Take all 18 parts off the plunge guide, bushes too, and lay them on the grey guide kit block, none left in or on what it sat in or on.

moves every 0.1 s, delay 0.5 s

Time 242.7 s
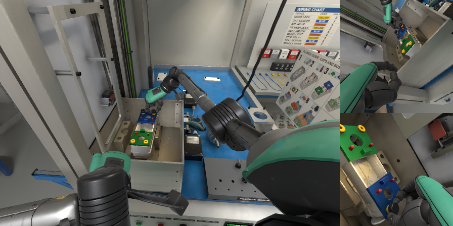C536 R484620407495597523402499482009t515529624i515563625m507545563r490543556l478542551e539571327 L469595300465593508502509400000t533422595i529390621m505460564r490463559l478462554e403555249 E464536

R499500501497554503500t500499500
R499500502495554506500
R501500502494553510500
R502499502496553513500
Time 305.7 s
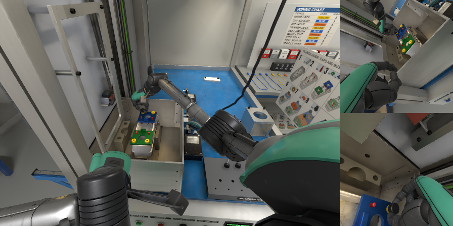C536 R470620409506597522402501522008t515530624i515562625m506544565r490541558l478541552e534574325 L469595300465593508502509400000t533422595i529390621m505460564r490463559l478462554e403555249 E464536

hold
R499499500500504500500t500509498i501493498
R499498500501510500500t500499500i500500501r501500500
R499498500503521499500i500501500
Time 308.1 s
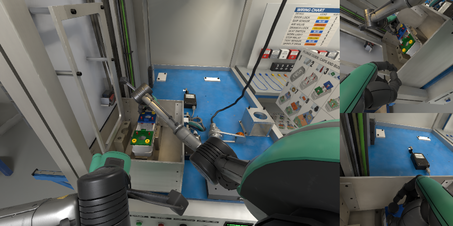C536 R472620409465591522554500584014t515526624i516567625m507543574r490541565l478539559e530590313 L469596300465593508502509400000t533422595i529390621m505460564r490463559l478462554e403555249 E464536

R500500500499496499500t500504500i500499500
R500499501499493498500i500495499
R500499502498484496500t501508498i502489497m500500498r500500498l500500498
R500500502497474493500t502514496i503484495m500500497r500500497
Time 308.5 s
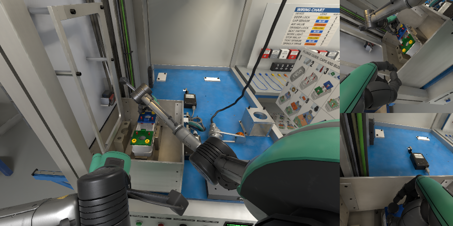C536 R471620409465591522553500585011t515528624i515565626m507543574r490540566l479539559e530590313 L469596300465593508502509400000t533422595i529390621m505460564r490463559l478462554e403555249 E464536

R498499503498465489500t501515495i503484495m500500497l501500497
R497499503499458486500t500516495i502483495m500500497r500500497
R496499502501455484500m500500497r500500497l501501498
R495499500504455483500m500500497r500500497l500500498
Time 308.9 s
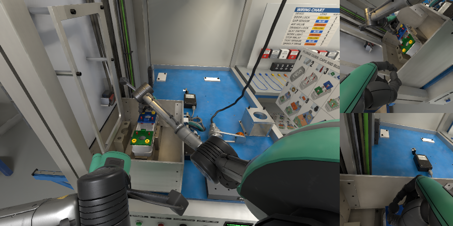C536 R471620409466593515541500591009t515530625i515564626m507543573r490540566l479539559e532590314 L469596300465593508502509400000t533422595i529390621m505460564r490463559l478462554e403555249 E464536

R495500499508455483500m500500497r500500497l500500498
R496501498511456483500
R497501497514456485500m500500497r500501497l500501498
R498502496514456488500
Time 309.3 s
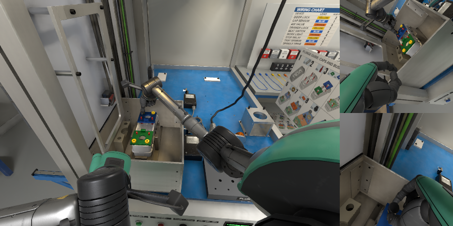C536 R471620409483598497483500599008t516530624i515563626m507543569r490540562l479540556e535583320 L469595300465593508502509400000t533422595i529390621m505460564r490463559l478462554e403555249 E464536

R499502497511454493500
R500502498506454498500m500501498r499501498l500501498
R501501499503460500500
R500501499502469500500
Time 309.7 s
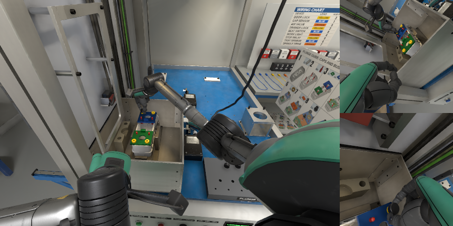C536 R470620409508599509426500567008t515530624i515562626m507543566r491540559l479540554e535578323 L469596300465593508502509400000t533422595i529390621m505460564r490463559l478462554e403555249 E464536

R499501499501483500500m500501499r500502499
hold
R499501500500499500500
hold
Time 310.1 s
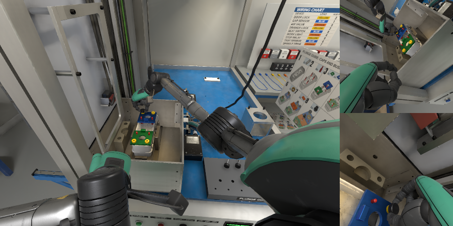C536 R470620409502597524400500508008t515530625i515562626m507544563r490542556l478541551e533572326 L469595300465593508502509400000t533422595i529390621m505460564r490463559l478462554e403555249 E464536

hold
R499500500501504500500t500513496i502489496
R499499500501510500500t500504499i501496499
R499499500502521499500t500499500i500501500
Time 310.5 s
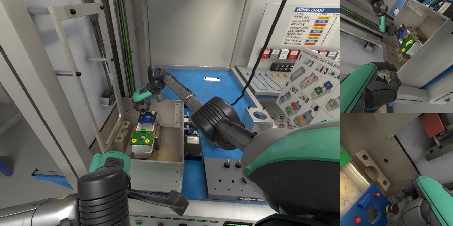C536 R470620409498597525400500493009t516529625i515561625m507545562r490543556l478542551e530568327 L469595300465593508502509400000t533422595i529390621m505460564r490463559l478462554e403555249 E464536

R498499500502532499500i499502500
R498499500499540501500t500499500i499502500
R498499501495544504500t501498500i500502500
R500499503488543509500t501497500i500503500
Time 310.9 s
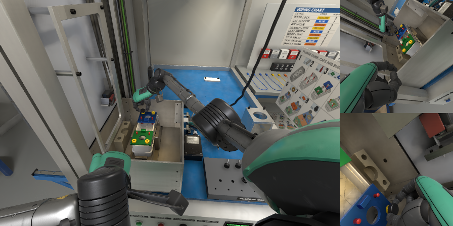C536 R470620409500596526400500500010t515528625i516561625m507545562r490543556l478542551e533571326 L469596300465593508502509400000t533422595i529390621m505460564r490463559l478462554e403555249 E464536

R502499504482540515500
R504500503484540518500t499500500i500503500m500499505r500498504l500499504
R505500501489542517500m500498507l500499503
R505501500493544517500i500501500m499499508r500498507l501498506
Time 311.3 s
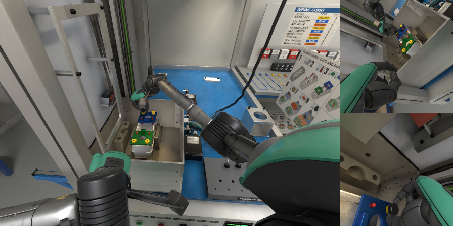C536 R470619409512597520415500553013t515526625i515564626m507545562r490543556l478542551e537578323 L469595300465593508502509400000t533422595i529390621m505460564r490463559l478462554e403555249 E464536

R504500499496544517500m500498504r500499504l500500503e502516490
R503501497499544516500m500499503r500500504l500500503
R502501496501544514500t500501500m500500502r500500502l500500502
R501502497502539512500r500500502
